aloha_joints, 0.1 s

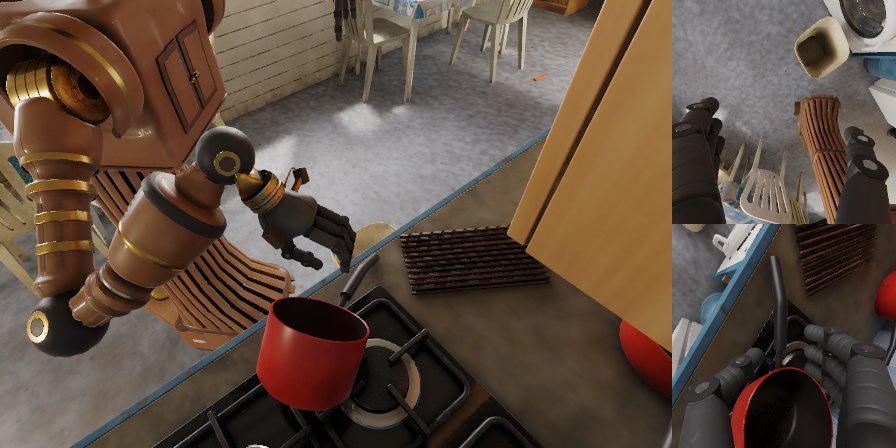R joints 12 54 134 48 -99 36, 505 -364 1082, 53 -5 -85, 85 -3 53, 43, tips 0 -31 145, 23 30 147, 0 30 147, -23 30 147. L joints -10 141 120 -47 58 -68, 435 370 1171, 0 0 -100, 0 -100 0, 126, tips 0 76 145, 23 -74 147, 0 -74 147, -23 -74 147. Torso joints 788. Camera 602 -720 1577, -15 65 -75, 99 14 -7
[-0.172, 2.461, 2.103, -0.824, 1.005, -1.184, 1.00, 0.000, 0.076, 0.145, 0.023, -0.074, 0.147, 0.000, -0.074, 0.147, -0.023, -0.074, 0.147, 0.208, 0.939, 2.337, 0.830, -1.731, 0.620, 0.34, 0.000, -0.031, 0.145, 0.023, 0.030, 0.147, 0.000, 0.030, 0.147, -0.023, 0.030, 0.147, 0.788]

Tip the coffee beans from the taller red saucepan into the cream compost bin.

[-0.173, 2.463, 2.102, -0.822, 1.004, -1.185, 1.00, 0.000, 0.076, 0.145, 0.023, -0.074, 0.147, 0.000, -0.074, 0.147, -0.023, -0.074, 0.147, 0.204, 0.921, 2.308, 0.832, -1.721, 0.588, 0.34, 0.000, -0.031, 0.145, 0.023, 0.029, 0.147, 0.000, 0.029, 0.147, -0.023, 0.029, 0.147, 0.788]
